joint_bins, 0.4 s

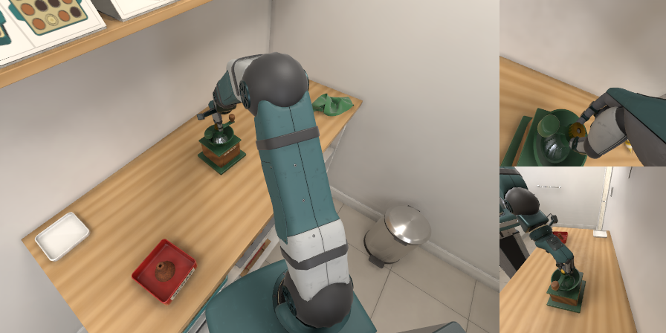R joints 1 37 94 11 0, 701 -1 177, 1 0 -100, 100 -2 1, 11, tips 12 28 124, 18 64 125, 6 45 71. Torso joints 737. Camera 10 145 803, 58 -23 -78, -37 -93 0

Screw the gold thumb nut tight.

128 128 128 128 128 45 126 112 131 126 143 131 128 128 128 128
